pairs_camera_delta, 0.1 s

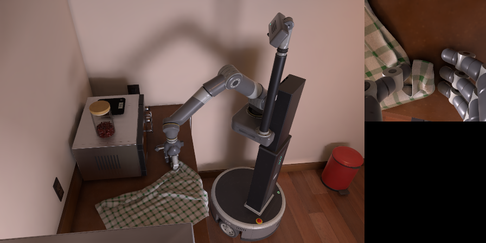R -53 243 1628, 3 80 60, -26 -57 78, 46, tips 0 -35 176, 30 33 178, 0 34 178, -30 34 178. Camera 2166, -1 -77 -64

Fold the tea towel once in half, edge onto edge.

position x=+1 y=+3 z=-1 rotation rx=-0.1 ry=+0.0 rz=+0.0 grip=-12 thumb thumb_x=+0 thumb_y=+9 thumb_z=-2 index index_x=+0 index_y=-5 index_z=-1 middle middle_x=+0 middle_y=-5 middle_z=-1 ring ring_x=+0 ring_y=-5 ring_z=-1
